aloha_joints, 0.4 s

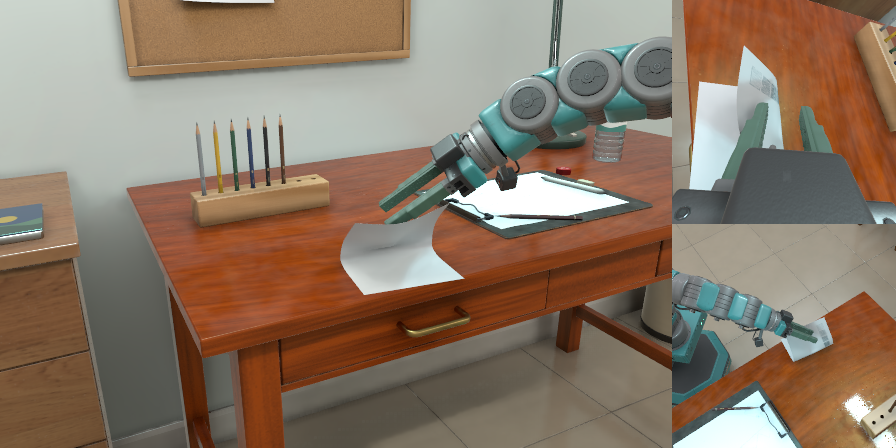R joints 6 6 10 17 6 16 -60, 728 -123 832, 77 14 -62, 44 -82 36, 32. Torso joints 186. Camera 524 655 1113, 33 -88 -35, -94 -34 -2
[0.103, 0.097, 0.171, 0.300, 0.107, 0.272, -1.042, 0.39, 0.186]

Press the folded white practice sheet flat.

[0.134, 0.077, 0.118, 0.349, 0.095, 0.218, -0.975, 0.39, 0.186]
